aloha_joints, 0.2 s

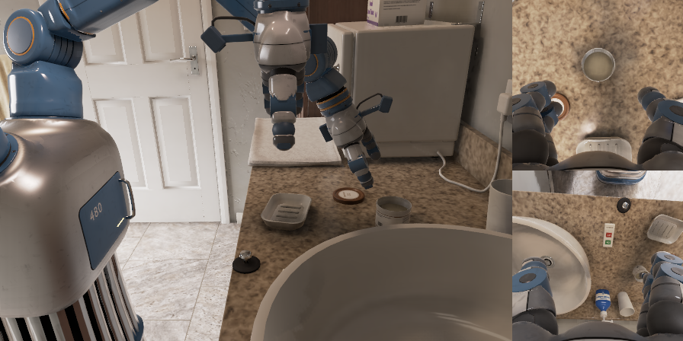R joints 5 34 13 85 -30 67 -71, 531 -197 285, 0 0 -100, 0 100 0, 115, tips 0 -72 116, 15 70 117, -15 70 117. L joints -17 65 -11 70 -21 24 105, 679 28 125, 45 -10 -89, -21 -98 1, 93, tips 0 59 116, 15 -57 118, -15 -57 118. Torso joints 282. Camera 533 -662 408, -8 92 -39, 100 6 -5
[-0.295, 1.134, -0.193, 1.215, -0.361, 0.417, 1.835, 0.81, 0.000, 0.059, 0.116, 0.015, -0.057, 0.118, -0.015, -0.057, 0.118, 0.093, 0.591, 0.228, 1.477, -0.518, 1.176, -1.247, 1.00, 0.000, -0.072, 0.116, 0.015, 0.070, 0.117, -0.015, 0.070, 0.117, 0.282]

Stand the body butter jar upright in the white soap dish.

[-0.291, 1.184, -0.203, 1.181, -0.368, 0.368, 1.833, 0.81, 0.000, 0.059, 0.116, 0.015, -0.057, 0.118, -0.015, -0.057, 0.118, 0.093, 0.591, 0.228, 1.477, -0.518, 1.176, -1.247, 1.00, 0.000, -0.072, 0.116, 0.015, 0.070, 0.117, -0.015, 0.070, 0.117, 0.282]
